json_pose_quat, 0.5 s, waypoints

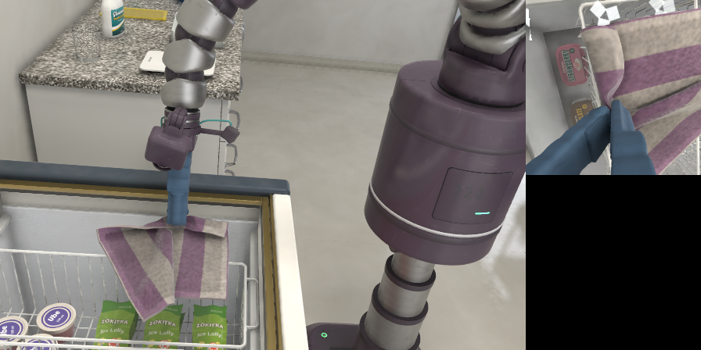R 137 -558 873, 26 -1 -96, 96 1 26, 0. Camera 901 -468 1462, -85 7 -53, 2 99 10
{"arm": {"position": [0.137, -0.558, 0.873], "rotation": [0.098, 0.699, 0.703, 0.091], "gripper": 0.000}}

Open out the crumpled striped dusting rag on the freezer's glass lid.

{"arm": {"position": [0.133, -0.557, 0.871], "rotation": [0.096, 0.699, 0.703, 0.088], "gripper": 0.014}}
